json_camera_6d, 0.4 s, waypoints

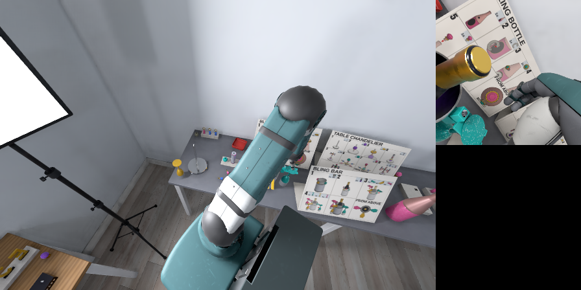R 409 89 870, 34 70 62, 35 -71 61, 71, tips 15 4 124, 24 89 126, 7 89 125. Base. Head -52 49. Camera 993, 0 -66 -75
{"arm": {"position": [0.409, 0.089, 0.870], "rotation": [-0.871, -0.007, 0.491, 0.349, -0.711, 0.610], "gripper": 0.071, "thumb": [0.015, 0.004, 0.124], "index": [0.024, 0.089, 0.126], "middle": [0.007, 0.089, 0.125]}, "base": [0.000, 0.000, 0.000], "head": [-0.900, 0.850]}

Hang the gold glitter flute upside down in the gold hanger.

{"arm": {"position": [0.327, 0.023, 0.822], "rotation": [-0.911, 0.070, 0.407, 0.227, -0.739, 0.634], "gripper": 0.071, "thumb": [0.015, 0.004, 0.124], "index": [0.024, 0.089, 0.126], "middle": [0.007, 0.090, 0.125]}, "base": [0.000, 0.000, 0.000], "head": [-0.899, 0.849]}
